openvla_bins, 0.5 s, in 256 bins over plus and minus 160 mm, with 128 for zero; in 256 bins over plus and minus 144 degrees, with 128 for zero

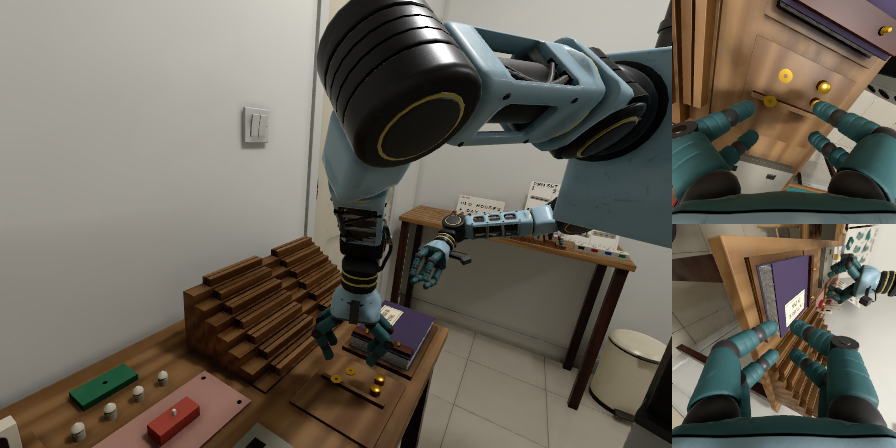R 224 146 862, -60 60 -53, -23 -77 -60, 12, tips 18 -14 131, 19 14 131, -19 14 131, -19 -14 131. L 26 230 574, -8 96 28, 99 12 -12, 54, tips 19 35 119, 19 -35 119, -19 -36 121, -19 35 119. Base. Camera 454, 8 -96 -28

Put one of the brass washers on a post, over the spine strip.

128 128 128 128 128 128 28 128 128 128 128 128 128 128 128 128 128 128 128 117 139 126 127 137 130 46 128 120 125 128 137 126 128 137 125 128 119 126 128 128 128
